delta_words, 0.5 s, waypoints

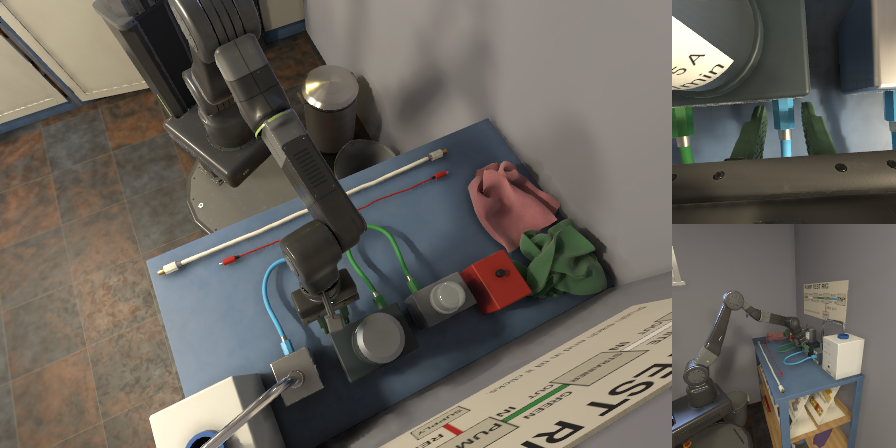R 0 732 77, 18 91 -38, -90 0 -43, 32. Base. Camera 785, 0 93 37, 100 0 0

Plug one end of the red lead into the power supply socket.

R left 6 up 25 away 16 ccw 3 B500500500
